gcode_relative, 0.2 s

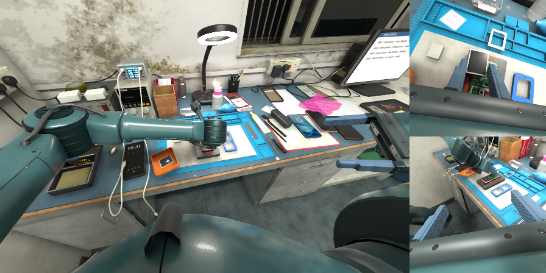R 272 -354 212, 47 81 -34, 88 -46 12, 110. L 517 -77 62, 73 7 -68, 10 -100 1, 35. Camera 109 -16 450, 70 -14 -70, -20 -98 0

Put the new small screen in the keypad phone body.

T2 G91 G1 X-8.5 Y-13.1 Z-1.1 A0.1 B-0.1 C-3.8 S25.9
